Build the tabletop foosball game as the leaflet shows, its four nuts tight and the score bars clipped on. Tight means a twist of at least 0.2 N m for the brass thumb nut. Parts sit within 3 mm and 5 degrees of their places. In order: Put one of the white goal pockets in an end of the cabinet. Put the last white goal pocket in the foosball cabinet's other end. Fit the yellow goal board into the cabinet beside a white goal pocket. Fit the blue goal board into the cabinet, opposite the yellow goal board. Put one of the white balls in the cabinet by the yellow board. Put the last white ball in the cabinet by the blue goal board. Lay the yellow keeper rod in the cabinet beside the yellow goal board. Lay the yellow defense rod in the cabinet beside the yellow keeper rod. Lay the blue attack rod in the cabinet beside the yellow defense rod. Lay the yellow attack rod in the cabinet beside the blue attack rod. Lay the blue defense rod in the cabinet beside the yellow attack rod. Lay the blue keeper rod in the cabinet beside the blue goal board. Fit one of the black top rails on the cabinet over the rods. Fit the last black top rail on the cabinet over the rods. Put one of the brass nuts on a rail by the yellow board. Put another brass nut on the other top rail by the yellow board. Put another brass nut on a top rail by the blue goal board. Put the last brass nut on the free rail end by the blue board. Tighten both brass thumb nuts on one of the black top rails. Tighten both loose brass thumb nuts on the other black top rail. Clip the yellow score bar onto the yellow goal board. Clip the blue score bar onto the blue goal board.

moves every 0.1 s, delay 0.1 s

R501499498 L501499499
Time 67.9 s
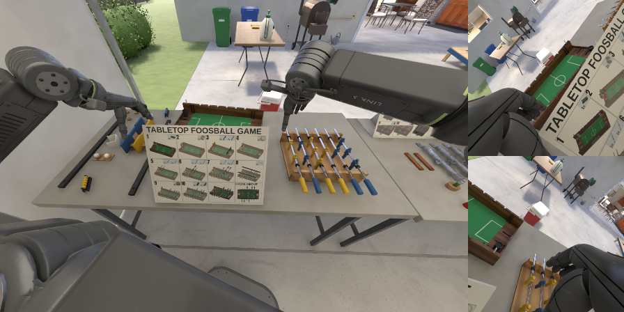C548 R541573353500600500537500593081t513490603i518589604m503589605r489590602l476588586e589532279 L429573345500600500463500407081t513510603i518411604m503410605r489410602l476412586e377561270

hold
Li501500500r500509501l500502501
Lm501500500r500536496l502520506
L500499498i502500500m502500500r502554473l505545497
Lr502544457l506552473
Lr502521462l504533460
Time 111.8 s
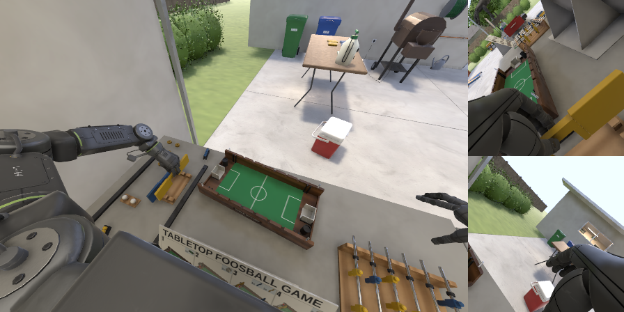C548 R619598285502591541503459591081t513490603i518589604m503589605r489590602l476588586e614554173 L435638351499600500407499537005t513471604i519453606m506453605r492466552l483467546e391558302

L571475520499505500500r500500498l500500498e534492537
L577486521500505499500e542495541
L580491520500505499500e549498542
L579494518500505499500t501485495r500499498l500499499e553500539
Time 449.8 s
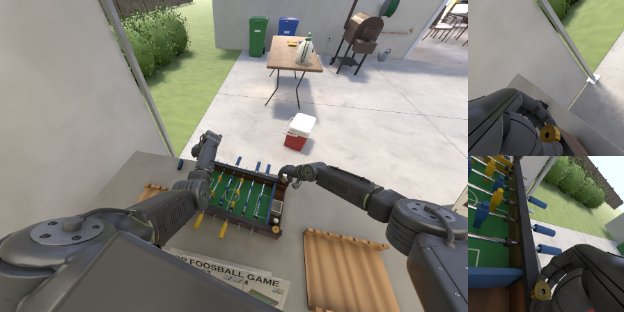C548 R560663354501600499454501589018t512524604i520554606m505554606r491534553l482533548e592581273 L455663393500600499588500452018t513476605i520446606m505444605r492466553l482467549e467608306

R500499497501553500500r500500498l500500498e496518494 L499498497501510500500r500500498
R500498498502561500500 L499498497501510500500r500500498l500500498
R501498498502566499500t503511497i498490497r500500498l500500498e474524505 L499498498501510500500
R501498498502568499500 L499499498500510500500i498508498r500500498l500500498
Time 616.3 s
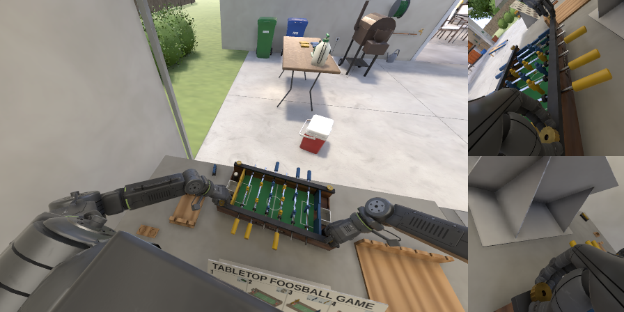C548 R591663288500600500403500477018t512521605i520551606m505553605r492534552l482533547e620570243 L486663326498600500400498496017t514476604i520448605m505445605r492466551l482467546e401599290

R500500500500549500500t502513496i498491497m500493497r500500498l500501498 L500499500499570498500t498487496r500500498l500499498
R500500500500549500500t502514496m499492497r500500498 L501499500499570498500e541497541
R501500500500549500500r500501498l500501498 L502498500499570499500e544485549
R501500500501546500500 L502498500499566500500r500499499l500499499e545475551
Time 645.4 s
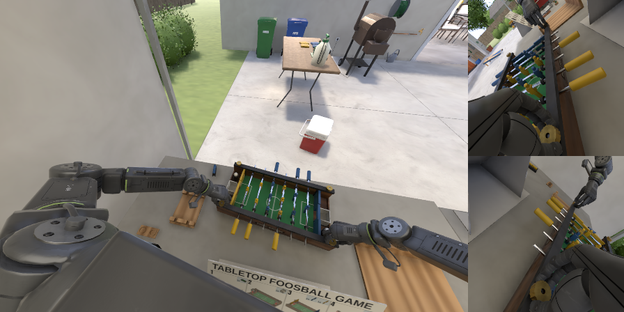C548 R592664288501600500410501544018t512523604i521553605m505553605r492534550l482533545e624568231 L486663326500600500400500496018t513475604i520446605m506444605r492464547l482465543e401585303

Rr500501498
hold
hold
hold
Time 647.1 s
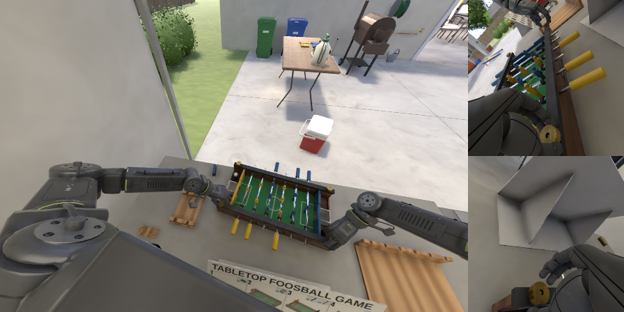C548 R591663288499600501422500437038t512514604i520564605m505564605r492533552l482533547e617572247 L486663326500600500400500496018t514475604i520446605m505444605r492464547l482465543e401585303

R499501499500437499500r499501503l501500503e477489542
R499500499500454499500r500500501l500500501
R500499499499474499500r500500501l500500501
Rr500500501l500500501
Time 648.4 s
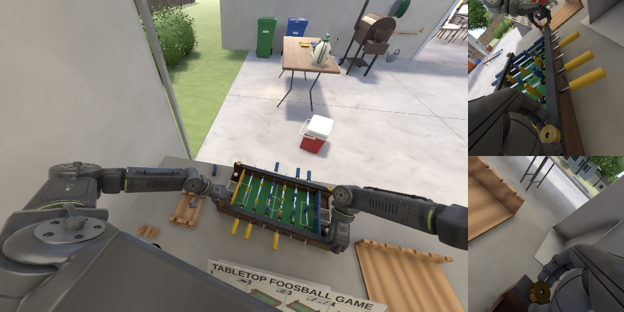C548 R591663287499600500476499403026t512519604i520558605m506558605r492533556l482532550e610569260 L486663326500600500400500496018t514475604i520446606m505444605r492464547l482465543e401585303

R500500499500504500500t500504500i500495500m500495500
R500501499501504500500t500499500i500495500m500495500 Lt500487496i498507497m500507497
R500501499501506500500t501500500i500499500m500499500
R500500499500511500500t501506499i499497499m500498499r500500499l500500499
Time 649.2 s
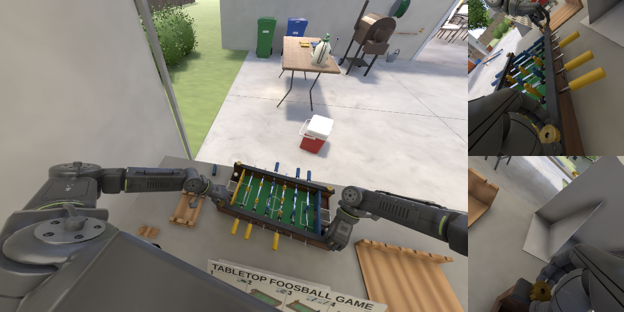C548 R591663287500600500443500418018t512522604i520553605m505553605r492533553l482533548e613570256 L486663326500600500400500496018t513475604i519446605m506444605r492464547l482465543e401585303

R500499499500568500500
R500499499500568500500r500500498l500500498
R501499499501568500500i498492498r500500498l500500498e519494452
R500499499501568501500
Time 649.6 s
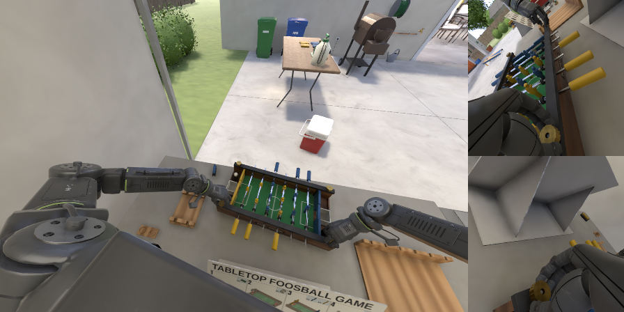C548 R591664288501600500402501479018t512522604i520553605m505552605r492533551l483533546e619570243 L486663326500600500400500496018t513475604i519446605m506444605r492464547l482465543e401585303

R500499499501568501500t503515496r500500498l500500498
R500499499501564501500
R499498499501547501500
R499498499r500501499l500501499
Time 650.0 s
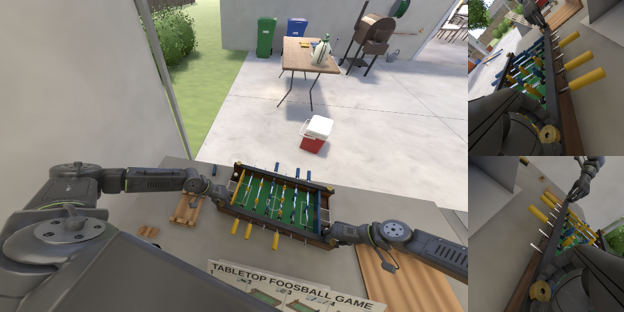C548 R592664288501600500414501551018t512522604i520553605m505553605r492533549l482533544e624568229 L486663326500600500400500496018t513475604i519446605m506444605r492464547l482465543e401586303

hold
hold
hold
Rr499501499l500501499
hold
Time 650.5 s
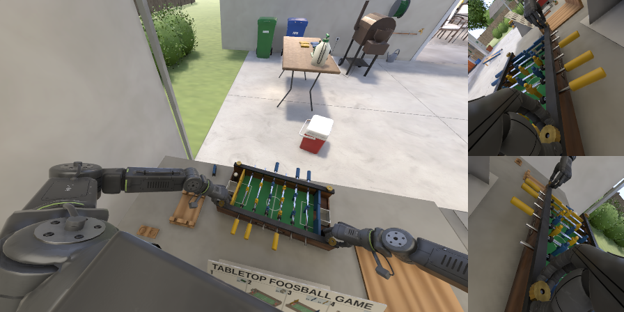C548 R592664288500600501422500563018t512522604i520553605m505553605r492535548l482535543e625566225 L486663326500600500400500496018t513475604i519446605m506444605r492464547l482465543e401585303

Rt502511497i499494498m500495498
R499499499500498500500t501504499i500498499m500498499r501500500l500499500
R499498499500495500500t500499500i500501500m500501500r501499501
R499498499500488500500t500499500i500501500m500501500l500499501
R499497499500479500500t500498500i500502500m500502500
R500497499500464499500t500498500i500503500m500502500
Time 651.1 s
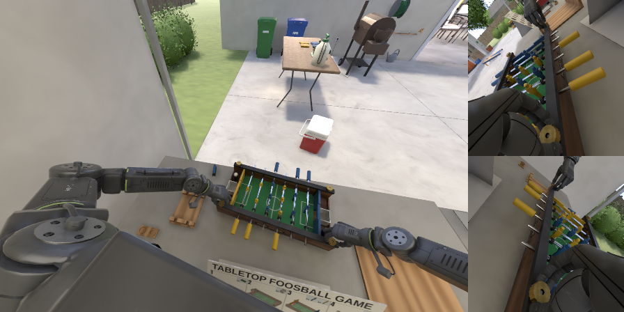C548 R591663288500600501419500559021t512520604i520555605m505554605r492534548l482534543e625567226 L486663326500600500400500496018t513475604i519446605m506444605r492464547l482465543e401585303

R500498499500450499500t500495500i500507500m500507500r500500501l501500501
R500499498500440500500t501494500i500509500m500509500r500500502l501499503e489511540
R500499499500436500500m500508500r499500504
R499499499500434500500t501498500l500499505
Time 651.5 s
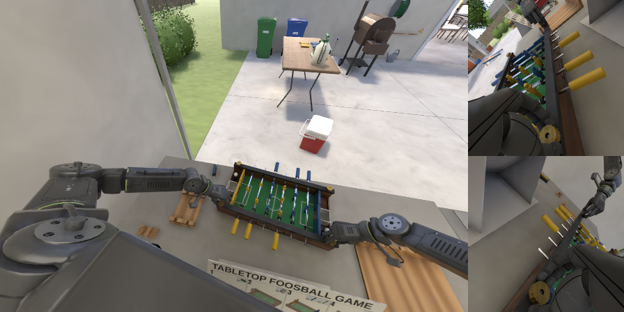C548 R592663288500600501401500515032t512516604i520561606m505560605r492534549l482534544e623570232 L486663326500600500400500496018t513475604i519446605m506444605r492464547l482465543e401586303

R499498499499434500500r500499503e481504548
R500500499499434500500r500500502
R500500499499434499500r500500502e478500545
R500501499499434499500l500500501e477496542
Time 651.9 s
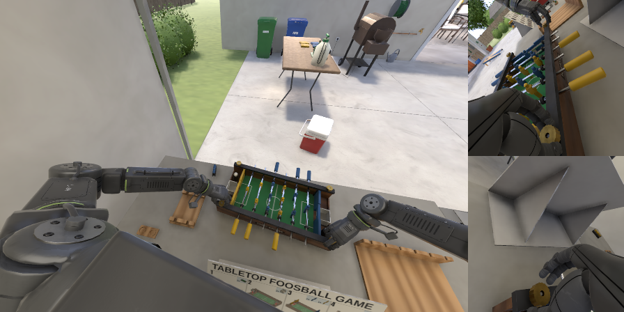C548 R591662287499600501417500444038t513514604i520565605m505565605r492533553l482532549e618572246 L486663326500600500400500496018t513475604i519446605m506444605r492464547l482465543e401585303

R499501499500437499500r500500502e477490541
R500501499499454499500
hold
R500499499500490499500
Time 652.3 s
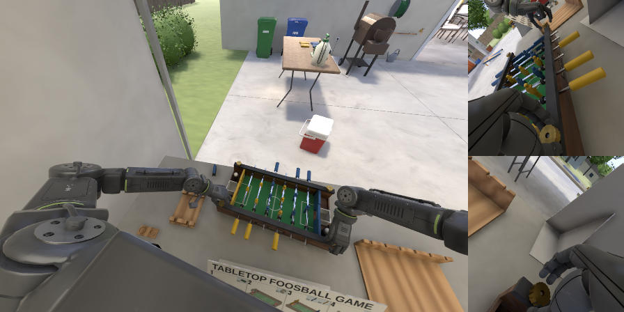C548 R591663287498600500471500404038t513514604i520565605m505565605r492533555l482532550e611570258 L486663326500600500400500496018t513475604i519446605m506444605r492464547l482465543e401585303

R500499499
hold
Lt500487496i500507498m499507498
R500500499
hold
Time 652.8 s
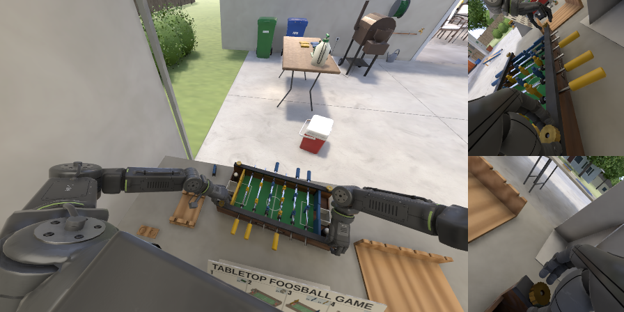C548 R592663287499600500480500402038t513514604i520565605m505565605r492533555l482532550e610569260 L486663326500600500400500496018t513475604i520446605m505444605r492464547l482465543e401585303

hold
R500500499
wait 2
R499500500500501500500t500505500i500495500m500495500
R499499500500502500500
R499499500500503500500i500494500m500495500
R500499499500504500500t500504500i500494500m500495500
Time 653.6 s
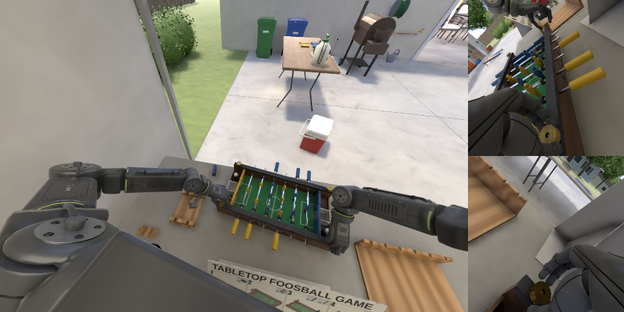C548 R591664287499600500479500402031t513517604i520561605m505561605r492533555l482532550e610570260 L486663326500600500400500496018t513475604i521446605m505444605r492464547l482465543e401585303

R500499499500504500500t500504500i500494500m500495500
R500499499500504500500i500494500m500495500
R500499499500504500500t500504500i500494500m500495500
R500499500500504500500t500499500i500499500m500495500
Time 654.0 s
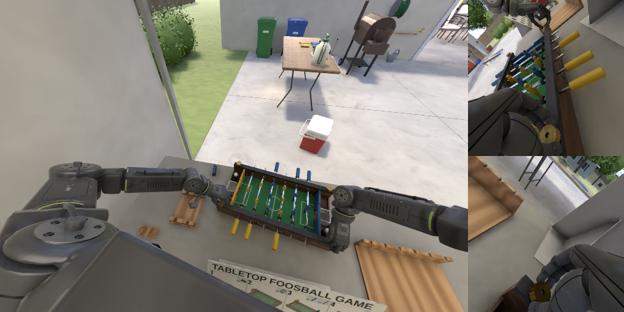C548 R592663287499600500475500403022t513521605i520555606m505556605r492533555l482532550e611570260 L486663326500600500400500496018t513475604i521446605m505444605r492464547l482465543e401585303

R500499500500506500500t500504499i499497499m500499499
R500500500500511500500t501510498i499495498m500497498r500501498l501501499
R500500500500528500500t502515496i499492497m500494497r500500497l501500498e507501489
R499500500501546500500t501510498i499493498m500495498
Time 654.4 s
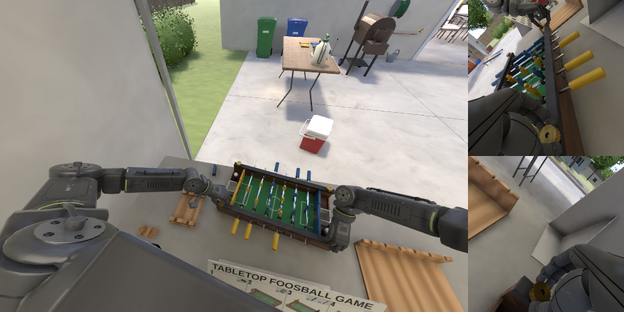C548 R592663287499600500468499405020t512522604i520554606m505555605r492534555l482533550e611570259 L486663326500600500400500496018t513475604i521446605m505444605r492464547l482465543e401585303

R500499500501559500500t502509498r500500498l501500498
R500499500500565500500t502510497i498493498r500500498l501500498e520501464
R501500500500567500500t502512497i498491498m499495498r500500498
R501500500500567500500t503514496i498491497m499494498r500500498l500500498
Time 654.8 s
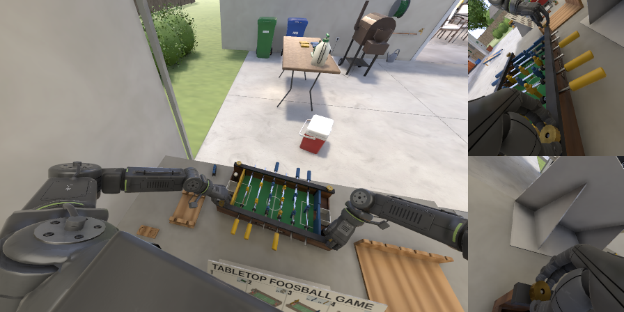C548 R591663288500600501422500437019t512523604i521554606m506554605r492534552l483533547e616570250 L486663326500600500400500496017t513475604i521446605m505444605r492464547l482465543e401585303

R501499500501568500500r500500498l500500498e519495453
R500499500501568501500i498490497m500495498r500500498
R500499500501568501500r500500498l500500498
R500499500501564501500
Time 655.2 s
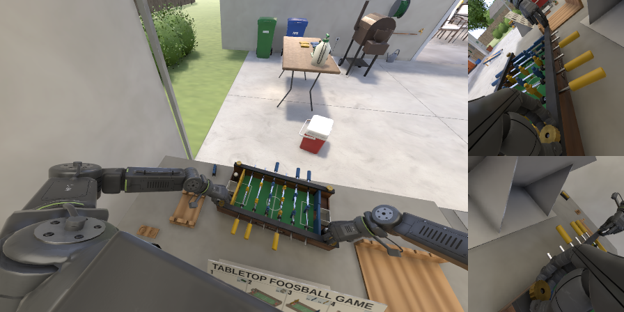C548 R592663288501600500400501508018t512523604i520554606m505553605r492533550l483533545e622569236 L486663326500600500400500496017t513475604i521446605m505444605r492464547l482465543e401585303

R500499499501546501500
R499499500501526501500
R499499500r499501499l500501500
Rt502511497i498492497m500497499
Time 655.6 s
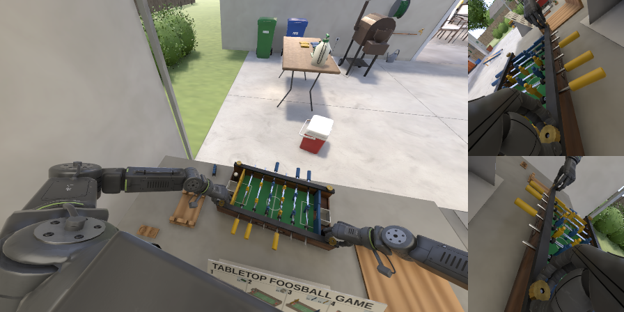C548 R592663288500600500421500561018t512523604i520554606m505552604r492533548l482533544e625566226 L486663326500600500400500496017t513475604i521446605m505444605r492464547l482465543e401585303

Rt502510498i499493498m500498500
Rt502512497i499492497m500498499r500501499l500501499
R499499499500499500500t501506499i499496499m500499499r500501500
R499499499500497500500t500501500i499500500m500500499r500499500l500499500
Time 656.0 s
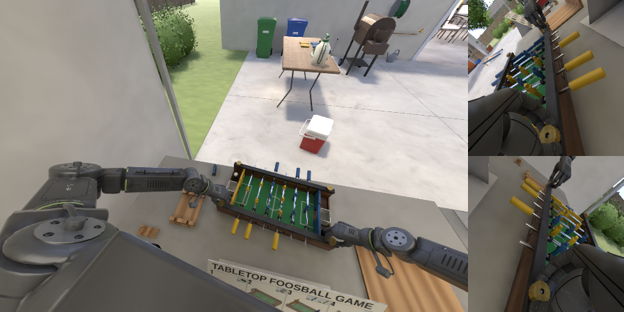C548 R592663288500600500422500563018t512522604i521554605m505552605r491535547l482534543e625566226 L486663326500600500400500496017t513475604i521446605m505444605r492464547l482465543e401585303

R499499499500491500500t500499500i500501500m500501500r500499500l500499501
R499498499500484500500t500499500i500502500m500502500
R499498499500472499500t500498500i500502500m500502500
R499498499500457499500t500498500i500503500m500503500
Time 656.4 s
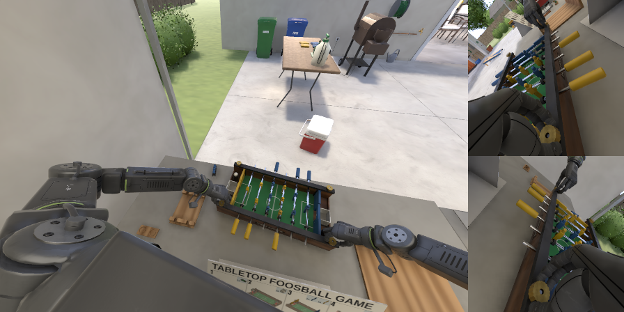C548 R592663288500600500418500557021t512521605i520556606m505554604r492534548l482533544e625567226 L486663326500600500400500496017t513475604i521446605m505444605r492464547l482465543e401585303

R499499499500444500500t500492500i500509500m500510501r500500502l501500501e490510535
R499500499500437500500t500494500r500501504l501499502
R499499499500435501500r500500504l501499504
R499499499500434500500l500500503e481505550
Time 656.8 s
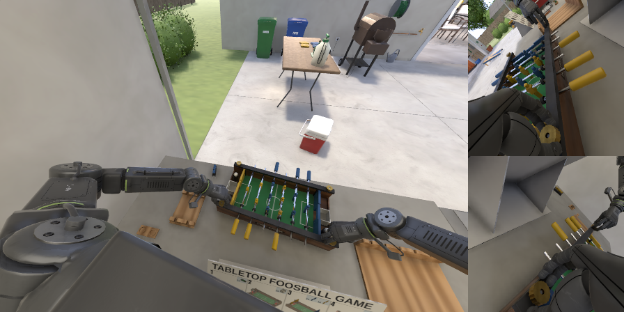C548 R591663288500600501400500497037t512514605i520564606m505563605r492534550l482533545e622570234 L486663326500600500400500496017t513475604i521446605m505444605r492464547l482465543e401585303

R500499498499434500500r500500502l500500502
R500499499499433499500r500500502l500500501
R500500499499434499500l500500501e478500541
R500501499500434499500i500499500r500500502l500500501e477492542
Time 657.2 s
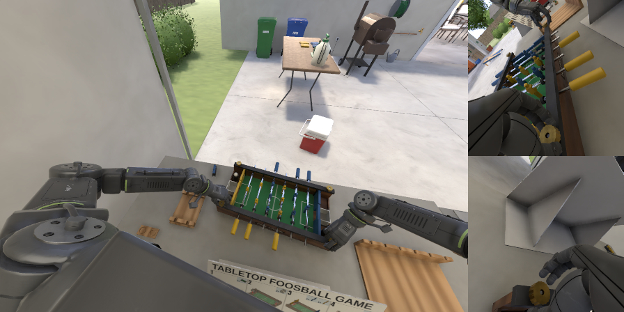C548 R591663287499600501429500430039t512514605i520565606m505564605r492534553l482533548e616572249 L486663326500600500400500496017t513475604i521446605m505444605r492464547l482465543e401585303

R500501499500445499500r500500502l500500502
R500500499499464499500
R500499499499483499500
hold
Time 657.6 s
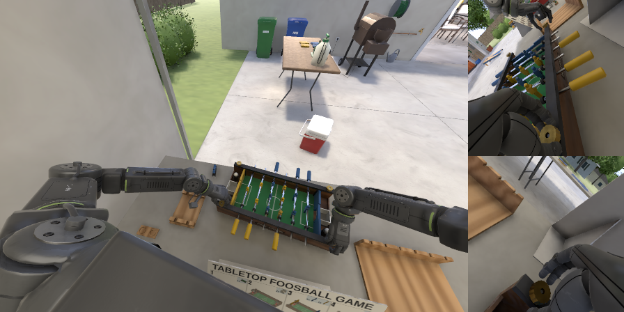C548 R591664287499600500477500403038t512514605i520564606m505564605r492534555l482532550e611570259 L486663326500600500400500496017t513475604i521446605m505444605r492464547l482465543e401585303

hold
hold
R500500499500501500500t500505500i500494500m500495500
R501500499500502500500
R501500499500504500500t500505500i500494500m500495500 Lt501487496i498507498m500507498
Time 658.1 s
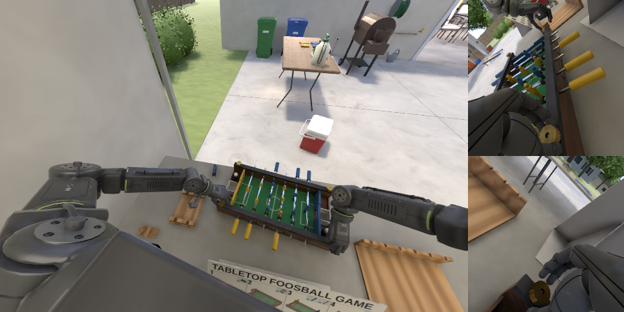C548 R591663287499600500480500402036t512514605i520563606m505564605r492534555l482533550e610570260 L486663326500600500400500496017t513475604i521446605m505444605r492464547l482465543e401585303

R500499499500504500500t500505500i500494500m500495500
R500499499500504500500t500504500i500494500m500495500
R500499499501504500500t500504500i500494500m500495500e500498502
R500499499501504500500t501500500i500493500m500495500
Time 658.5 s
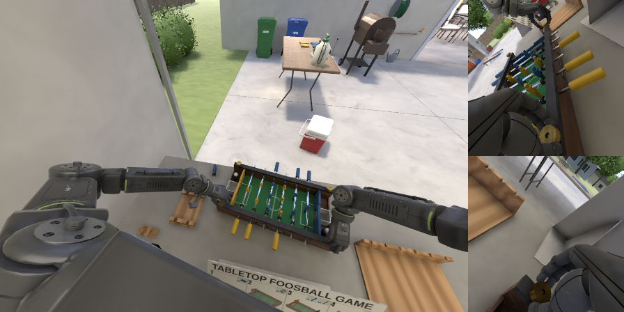C548 R592663287499600500476499403023t512520605i520555606m505557605r492534555l482533550e610570260 L486663326500600500400500496018t513475604i520446605m505444605r492464547l482465543e401585303

R500499499500504500500i500498500m500495500
R500499499500506500500t501505499i499496499m500499499
R500500500500511500500t500512498i498495498m500497498r500500499l501501499
R499500499500528500500t501516496i498492497m500495497r500500497l501500498
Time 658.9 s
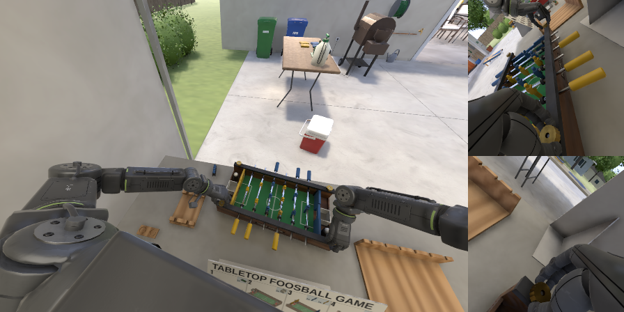C548 R592663287499600500471500404020t513520605i521552606m505553606r492534555l482533550e611569260 L486663326500600500400500496018t513475604i520446605m505444605r492464547l482465543e401585303

R499499499500545500500t501514496m500494497
R499499499500559500500m500493497l501500498e518503469
R499499500500565500500r500500498l501500498
R500500501500567500500t501514496r500500498
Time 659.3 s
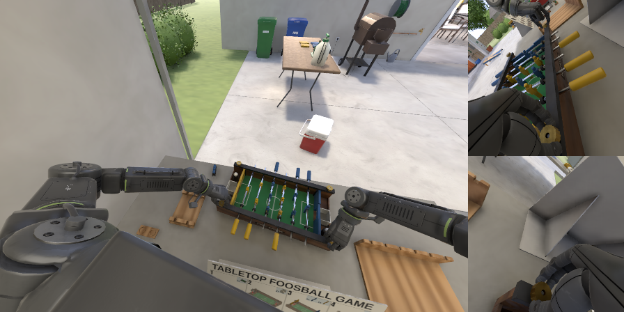C548 R591663287500600500435500424018t512522604i520552606m505554605r492534553l483533548e614570253 L486663326500600500400500496017t513475604i520446605m505444605r492464547l482465543e401585303

R500500501500567500500t501515496i499492497r500500498l500500498e520497455
R500499501501567500500r500500498l500500498
R500499501501567500500r500500498
R500499501501568500500r500500498l500500498
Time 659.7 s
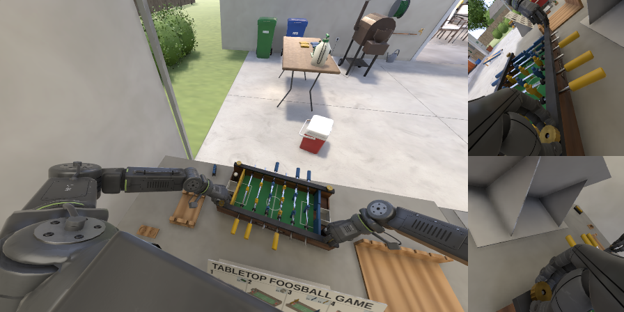C548 R591663288501600500401501489018t512523604i521552605m505554605r492534550l483533546e621569240 L486663326500600500400500496017t513475604i520446605m505444605r492464547l482465543e401585303

R501499501501564501500
R500498502502547501500t506514496m500492497r500501498l500501499
Rt509513497
R500500500500496500500 L500500500
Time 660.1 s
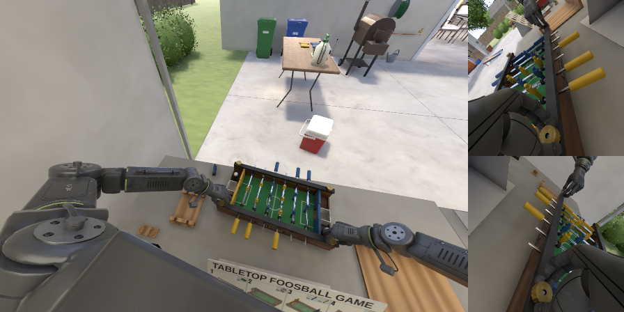C548 R592663288500600500417501556016t507524604i522551605m505554605r492534548l482533544e625567227 L486663326500600500400500496017t513475604i520446605m505444605r492464547l482465543e401585304

Rt509514496i497491497r499501499l500501499
Rt508515496i497490497m499495498
hold
hold
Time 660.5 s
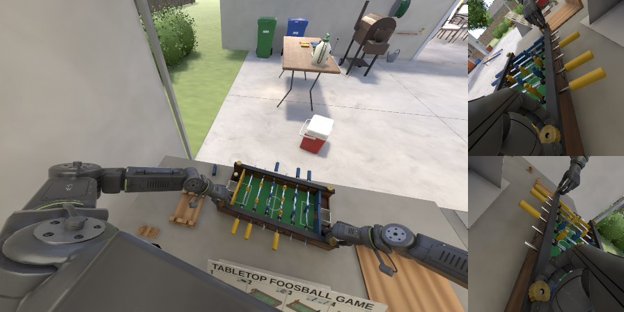C548 R592663288500600500416500554017t511523604i521553605m505552604r491535547l482534543e625568226 L486663326500600500400500496017t513475604i520446605m505444605r492464547l482465543e401585303

R499500497500498500500t506512497i498491498m500497499r500501500
R499499497500494500500t502505499i499497499m500499499
R498499497500487500500t500499500i500501500m500501500r500499500
R498499497500478500500m500501500r500499500e497503514
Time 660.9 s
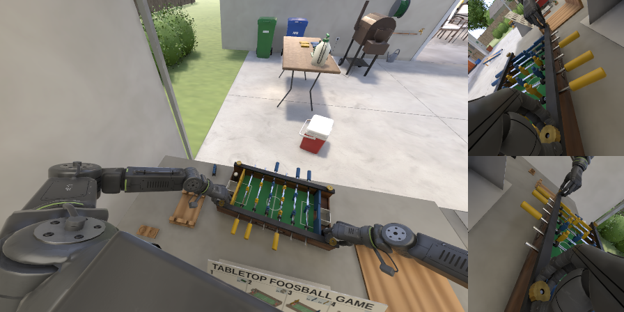C548 R592663288500600500414500552018t511523604i520553606m505552605r491536547l482535543e624568226 L486663326500600500400500496017t513475604i520446605m505444605r492464547l482465543e401585303

R498500497500462500500t500498500i500501500m500501500
R499500498500446500500t501498500i500502500m500502500
R498501498500435500500t501495500i500506500m501505500r500500501l500500501e485508548
R499501499500430500500t502491500i500511499m501510500r500498502
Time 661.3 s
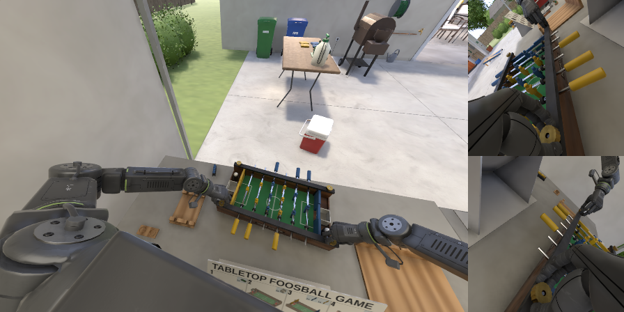C548 R591663287500600500402500518023t510520604i520555606m505555605r491535547l482535543e623570232 L486663326500600500400500496017t513475604i520446605m505444605r492464547l482465543e401585303

R499502499500429499500t501491500i500508499r500499505l500499504
R499503499499432499500t501493500r500500504l500499503e477505549
R499502500499450499500t500497500r500501505l501499505
R500500500t500502500
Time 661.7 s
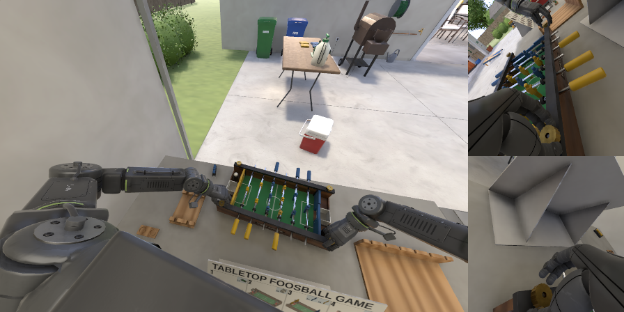C548 R591664287500600501417500444041t512511604i520565605m505565605r491533551l482534546e617572247 L486663326500600500400500496017t513475604i520447605m505444605r492464547l482465543e401585303

Rt500503500l501499503 Lt499487496m500507497
Rt500503500r500500502l500500501
Rl500500501
hold
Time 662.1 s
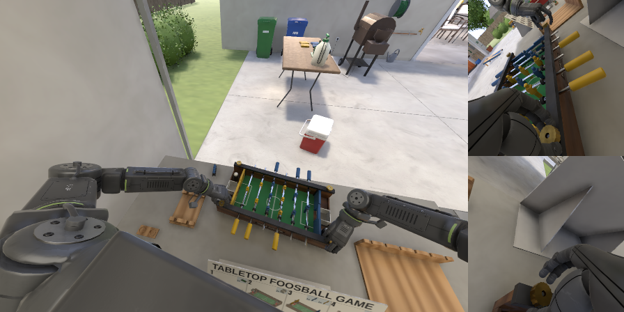C548 R591664287500600500433500426039t513513604i520565605m506565605r492534555l482533549e615572252 L486663326500600500400500496017t513475604i520446605m505444605r492464547l482465543e401585303

R500498500t500505500i499495500m500496500
R501496501500502500500
R502495502500503500500m500496500
R502496502500504500500t500504500i500496500m500496500
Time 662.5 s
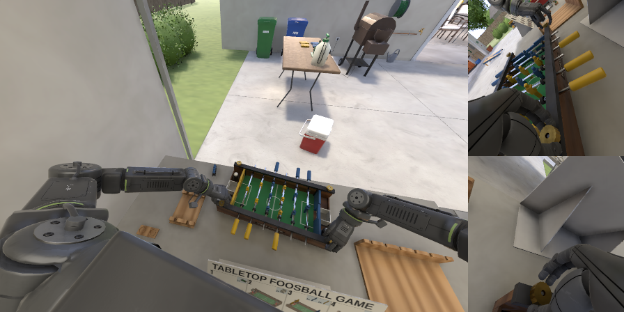C548 R591664287500600500433500426031t513517604i520561605m505562605r492534556l482533550e615572252 L486663326500600500400500496017t513475604i520446605m506444605r492464547l482465543e401585303

R501498501500504500500t500504500i500496500m500496500
R500499500500505500500t500504500i500496500m500496500
R499499499500505500500t500504500i500496500m500496500
R499499499500505500500t500504500i500496500m500496500
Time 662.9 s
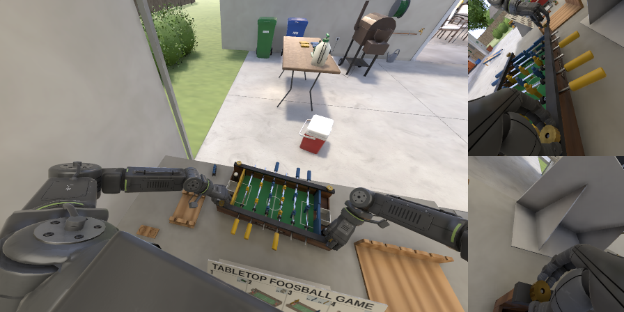C548 R592663288500600500429500430023t513521605i520557605m505557605r492534556l482533550e615571252 L486663326500600500400500496017t513475604i520446605m506444605r492464547l482465543e401585303

Rt500499500i501500500m500496500
R500500499i500501500m500495500
Rt500506498i500497499m500499499
R500500499t501513497i499494499m500497498r500500497l500500498
Rt501510498i499495499
